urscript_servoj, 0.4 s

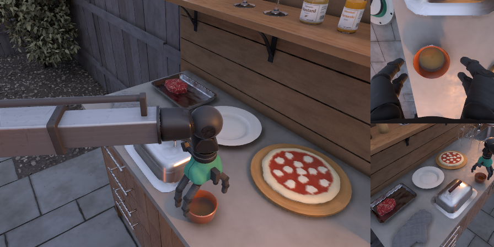R joints -14 159 176 0 -90 -31, 840 202 73, 0 0 -100, 71 71 0, 115, tips 19 -65 147, 18 65 146, -18 65 147, -18 -65 146. Torso joints 899. Camera 871 -267 656, -13 80 -59, 99 16 0
servoj([-0.2498, 0.159, 0.176, 0.0009, -1.5698, -0.5350])
rq_move(23)
set_thumb([0.019, -0.065, 0.147])
set_index([0.018, 0.065, 0.146])
set_middle([-0.018, 0.065, 0.147])
set_ring([-0.018, -0.065, 0.146])
set_torso([0.899])

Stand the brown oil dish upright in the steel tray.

servoj([-0.2446, 0.157, 0.174, 0.0004, -1.5702, -0.5401])
rq_move(24)
